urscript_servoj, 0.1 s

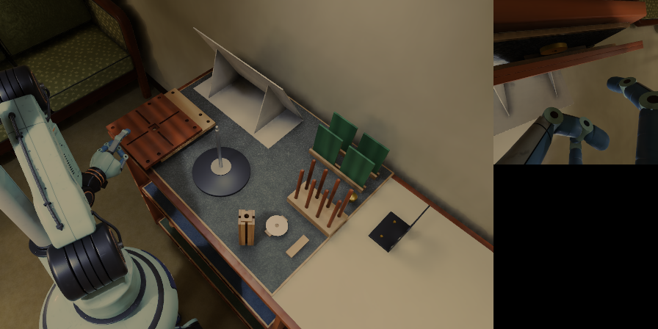R joints -78 58 136 -131 88 143, 260 397 927, 86 45 -24, -18 71 68, 76, tips 0 29 102, 47 27 147, -47 27 146. Torso joints 322. Base. Camera 52 -391 1876, 39 40 -83, 72 -69 0
servoj([-1.3542, 1.0115, 2.3729, -2.2817, 1.5442, 2.5015])
rq_move(119)
set_thumb([0.000, 0.029, 0.102])
set_index([0.047, 0.027, 0.147])
set_middle([-0.047, 0.027, 0.146])
set_torso([0.322])
set_base([0.000, 0.000, 0.0000])

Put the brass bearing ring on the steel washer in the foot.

servoj([-1.3543, 1.0958, 2.3330, -2.3172, 1.5733, 2.4582])
set_index([0.047, 0.028, 0.146])
